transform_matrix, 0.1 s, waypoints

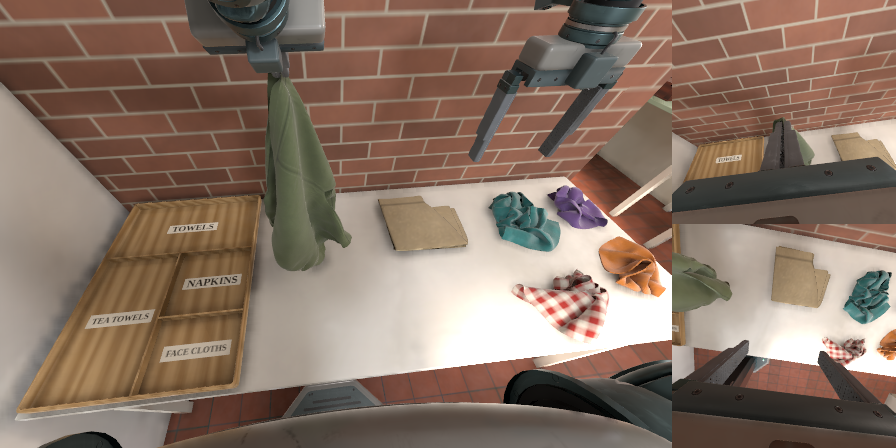R 474 -373 1312, 0 0 -100, 0 -100 0, 128. L 576 29 1428, 82 -1 -58, -1 -100 0, 3. Base. Head -7 51. Camera 131 -10 1570, 63 -7 -78, -11 -99 0
right matrix: 1.000 0.001 -0.002 0.474 0.001 -1.000 0.002 -0.373 -0.002 -0.002 -1.000 1.312; gripper: 0.128
left matrix: 0.575 -0.011 0.818 0.576 -0.005 -1.000 -0.009 0.029 0.818 0.001 -0.575 1.428; gripper: 0.003
base: 0.000 0.000 0.000
head: -0.114 0.884

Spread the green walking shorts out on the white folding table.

right matrix: 1.000 0.001 -0.001 0.474 0.001 -1.000 0.002 -0.372 -0.001 -0.002 -1.000 1.313
left matrix: 0.577 -0.007 0.817 0.576 -0.003 -1.000 -0.007 0.028 0.817 0.002 -0.577 1.429
base: 0.001 0.000 0.000
